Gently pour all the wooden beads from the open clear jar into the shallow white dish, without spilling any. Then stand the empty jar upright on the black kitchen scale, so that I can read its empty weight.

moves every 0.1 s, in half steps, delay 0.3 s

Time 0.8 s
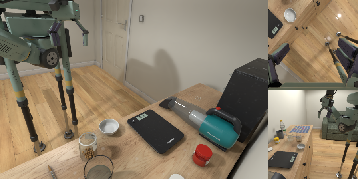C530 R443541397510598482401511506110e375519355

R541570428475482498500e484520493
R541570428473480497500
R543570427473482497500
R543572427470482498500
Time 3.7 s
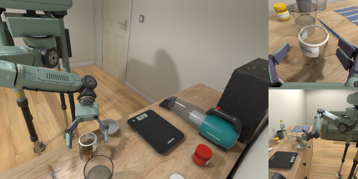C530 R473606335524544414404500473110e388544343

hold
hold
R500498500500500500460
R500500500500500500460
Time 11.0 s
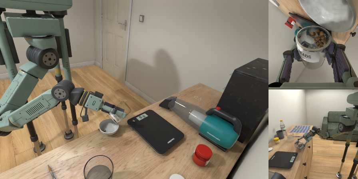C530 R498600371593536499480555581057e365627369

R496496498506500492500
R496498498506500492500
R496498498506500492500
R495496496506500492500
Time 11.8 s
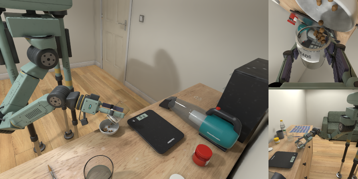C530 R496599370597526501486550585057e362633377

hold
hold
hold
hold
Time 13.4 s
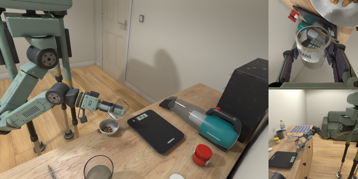C530 R496595370596528502481558579057e362629372

R529482498464494517500
R531484499466494518500
R534488498465494519500
R536492494465492519500
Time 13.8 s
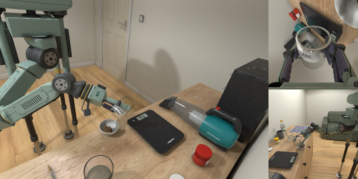C530 R501590369591540498469573561057e368614357

R537492495464492517500e551420464
R539494496464492517500
R538496497464494517500
R540498498463494519500
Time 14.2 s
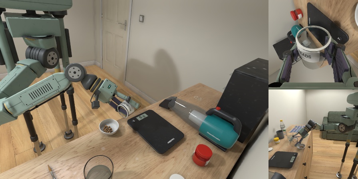C530 R508588368586551491456580540057e378598347

R541500496465494519500
R539502496465492519500
R537504495464492517500
R537504497464492517500e556438501
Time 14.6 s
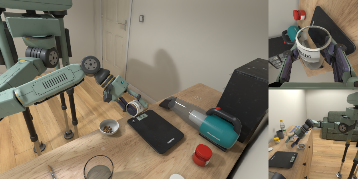C530 R516587368579558481444581517057e390583341

R537506497466494518500e559438504
R535506496465494519500
R532508497463494519500
R532512497463492519500
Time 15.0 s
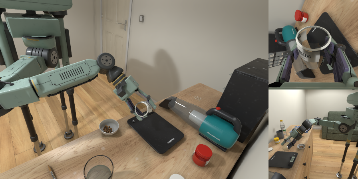C530 R524588367573562470434575493057e402570340

R530510496464492517500
R528510497466492518500
R525512498465492519500
R523512497465494519500
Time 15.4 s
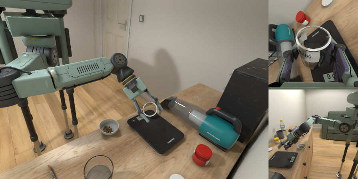C530 R531590366566562458425561473057e414560342

R521514498463494519500
R518514499464494517500e545466527
R516516498464492517500
R514516498466492518500
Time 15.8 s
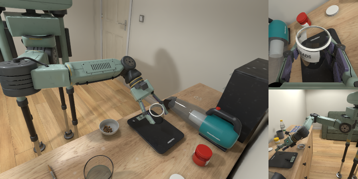C530 R536593365560559446420541456057e424553346

R514518498466492518500
R512522497469494517500
R509528500472496514500
R506530501480496511500
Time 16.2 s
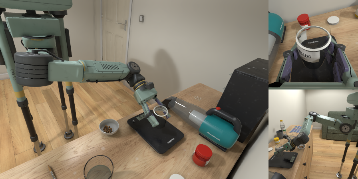C530 R540596365557551435419519444057e433547351

R504526502
R503520499
R500512500
hold
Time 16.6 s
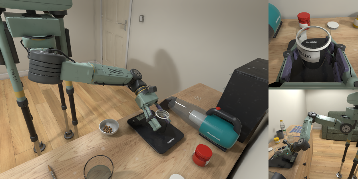C530 R542602364555544428420500439057e440547356

hold
R500502500500500500533
hold
hold
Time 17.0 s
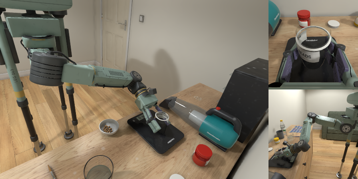C530 R542603364555544429421500439057e440548356

hold
hold
hold
hold
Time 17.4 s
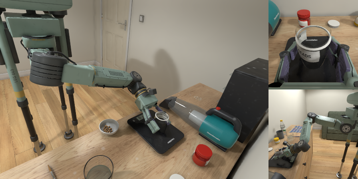C530 R542604364555544429421500439072e440548356

hold
R498496505
R491492511
R482478525503500503500
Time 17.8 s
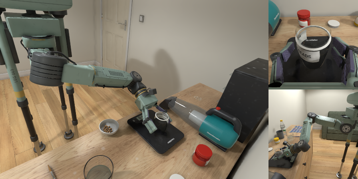C530 R542604364555544429421500439090e440548356

R470462537508500508500
R467448544517500512500e484460502
R464442545525502518500
R466434542530502522500
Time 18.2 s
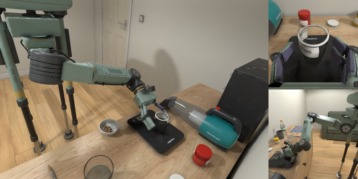C530 R539601368554545429421500439090e440547356

R469426541531500525500
R472422538529500524500
R475422532528500521500
R482434527521500516500
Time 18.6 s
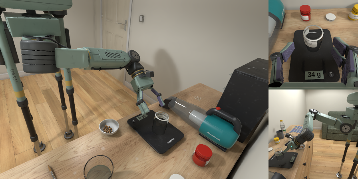C530 R532589377547563438420500439090e436539356

R486454516515500511500
R494476508508500508500
R498490504
hold
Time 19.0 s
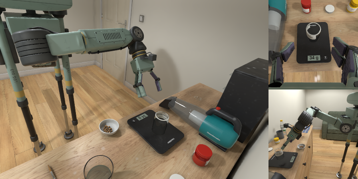C530 R527574383539578450421500439090e434533357

R500500500
hold
hold
hold
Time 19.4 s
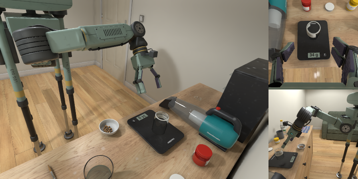C530 R527572384536580452421500439090e434532357

hold
hold
hold
hold
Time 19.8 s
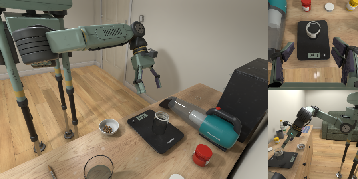C530 R527572384537580452421500439090e434532357

hold
hold
hold
hold
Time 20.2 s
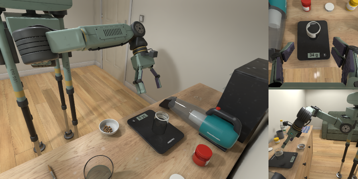C530 R527572384537580452421500439090e434532357

done
